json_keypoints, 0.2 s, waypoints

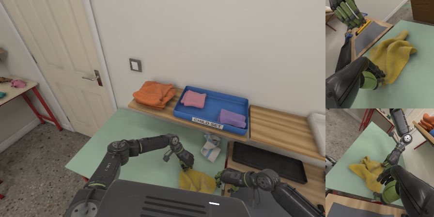R 426 -150 143, 0 0 -100, 21 98 0, 32, tips 15 23 125, 21 70 126, 4 70 125, -12 71 122, -28 72 109. L 508 57 31, 0 1 -100, 10 100 1, 0, tips 14 -39 125, 24 -52 126, 3 -51 127, -13 -47 121, -28 -49 109. Base. Camera 29 4 923, 69 28 -67, 38 -93 0
{"right": {"points": [425.3, -150.5, 263.0, 420.4, -175.4, 142.9, 431.4, -124.8, 143.1], "thumb": [14.7, 23.2, 124.6], "index": [21.2, 70.0, 125.6], "middle": [3.9, 70.0, 125.3], "ring": [-12.5, 70.7, 121.6], "little": [-27.9, 72.5, 109.1]}, "left": {"points": [507.6, 56.0, 151.0, 508.5, 66.6, 31.1, 506.5, 46.7, 31.0], "thumb": [13.9, -38.7, 125.1], "index": [23.9, -52.0, 126.2], "middle": [3.4, -51.0, 126.7], "ring": [-12.7, -47.3, 121.1], "little": [-28.0, -49.0, 109.1]}, "base": [0.0, 0.0, 0.000]}

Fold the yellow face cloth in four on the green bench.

{"right": {"points": [425.3, -150.4, 262.9, 420.3, -175.5, 142.8, 431.5, -124.5, 143.1], "thumb": [14.4, 22.8, 124.8], "index": [21.1, 69.3, 125.4], "middle": [3.9, 69.8, 125.3], "ring": [-12.5, 71.1, 121.6], "little": [-27.8, 72.5, 109.1]}, "left": {"points": [507.4, 64.3, 151.9, 508.1, 75.0, 32.0, 506.3, 55.1, 31.9], "thumb": [17.7, -63.6, 114.7], "index": [19.5, -35.9, 119.2], "middle": [4.5, -42.5, 122.3], "ring": [-12.7, -47.2, 121.2]}, "base": [0.0, 0.2, 0.000]}
